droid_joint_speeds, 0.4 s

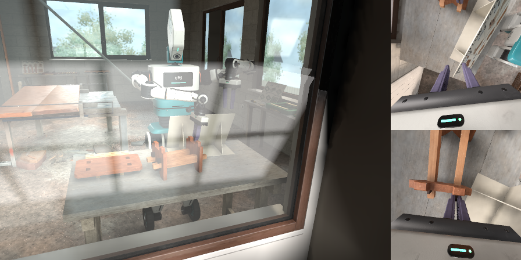R joints 86 5 -96 75 86 -91 154, 467 -6 135, -3 -14 -99, -99 -11 5, 7. L joints 116 55 -98 113 109 -96 -4, 400 240 316, 0 0 -100, -88 -47 0, 40. Torso joints 408. Base. Camera 1807 -562 668, -88 37 -30, 38 93 2

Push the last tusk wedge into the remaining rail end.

[-0.08, 0.08, -0.06, 0.19, -0.16, 0.15, 0.14, 1.00, 0.00, 0.00, 0.00, 0.00, 0.00, 0.00, 0.00, 0.69, 0.000, 0.000, 0.000, 0.000]
